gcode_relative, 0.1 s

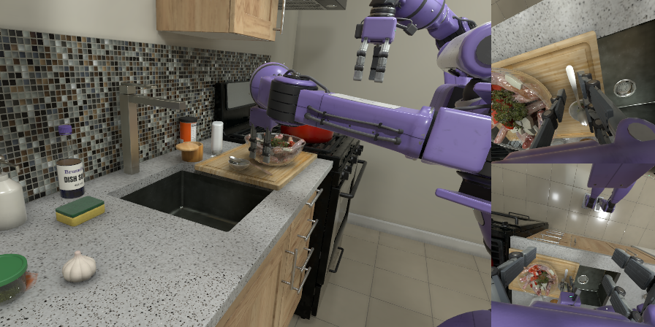R 343 -229 1275, 0 0 -100, 0 100 0, 128. L 646 -206 1008, 7 -14 -99, 9 99 -13, 30. Camera 260 780 1313, 39 -86 -31, -90 -43 6

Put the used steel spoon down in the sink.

T2 G91 G1 X0.0 Y0.1 Z-6.9
